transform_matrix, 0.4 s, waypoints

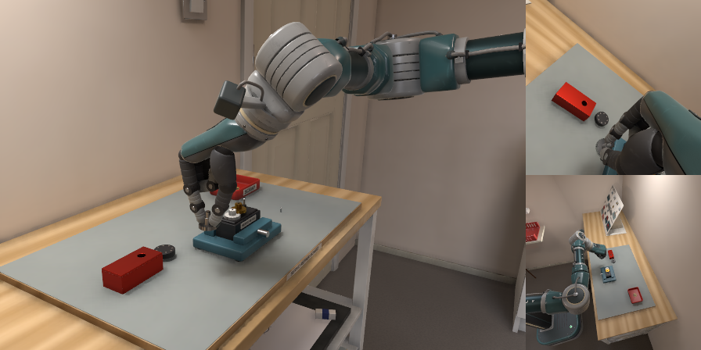R 546 122 97, 5 0 -100, 100 -5 5, 0, tips 15 36 125, 16 56 126, 6 45 63, -10 41 57, -22 41 51. Base. Camera 240 559 318, 44 -85 -30, -88 -47 2
matrix: 0.047 0.998 0.049 0.546 0.999 -0.047 -0.004 0.122 -0.002 0.049 -0.999 0.097; gripper: 0.000; thumb: 0.015 0.036 0.125; index: 0.016 0.056 0.126; middle: 0.006 0.045 0.063; ring: -0.010 0.041 0.057; little: -0.022 0.041 0.051
base: 0.000 0.000 0.000

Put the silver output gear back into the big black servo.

matrix: 0.047 0.998 0.045 0.556 0.999 -0.047 -0.004 0.032 -0.002 0.046 -0.999 0.109; thumb: 0.016 0.045 0.122; index: 0.018 0.045 0.123; middle: 0.006 0.045 0.064; ring: -0.010 0.043 0.056; little: -0.022 0.042 0.050
